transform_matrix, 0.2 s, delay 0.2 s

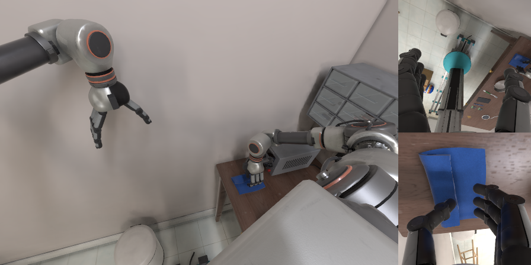R 356 -525 311, -10 3 -99, -95 28 11, 27, tips 0 -23 145, 23 22 147, 0 21 147, -23 22 147. L 554 -72 735, 0 0 -100, 0 -100 0, 126, tips 0 76 145, 23 -74 147, 0 -74 147, -23 -74 147. Base. Head -34 43. Camera 119 -47 1067, 60 -41 -68, -56 -83 0
right matrix: -0.285 -0.953 -0.102 0.356 -0.959 0.283 0.030 -0.525 0.001 0.107 -0.994 0.311; gripper: 0.027; thumb: 0.000 -0.023 0.145; index: 0.023 0.022 0.147; middle: 0.000 0.021 0.147; ring: -0.023 0.022 0.147
left matrix: 1.000 0.000 0.000 0.554 0.000 -1.000 0.000 -0.072 0.000 0.000 -1.000 0.735; gripper: 0.126; thumb: 0.000 0.076 0.145; index: 0.023 -0.074 0.147; middle: 0.000 -0.074 0.147; ring: -0.023 -0.074 0.147
base: 0.000 0.000 0.000
head: -0.600 0.749

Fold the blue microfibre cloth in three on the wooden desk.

right matrix: -0.161 -0.985 -0.059 0.339 -0.987 0.160 0.019 -0.516 -0.009 0.061 -0.998 0.341; index: 0.023 0.021 0.146; middle: 0.000 0.022 0.146
